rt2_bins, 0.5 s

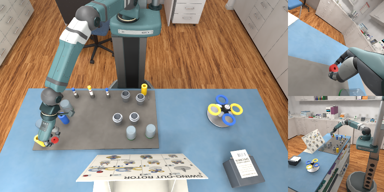R 745 -332 61, 0 0 -100, 89 -45 0, 12, tips 15 28 124, 15 67 125, 7 44 64. Base. Camera 1039 51 862, -56 5 -83, 2 100 4

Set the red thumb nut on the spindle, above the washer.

0 118 185 157 128 128 145 255 127 128 128 128 128 128 128 129 128 128 128 128
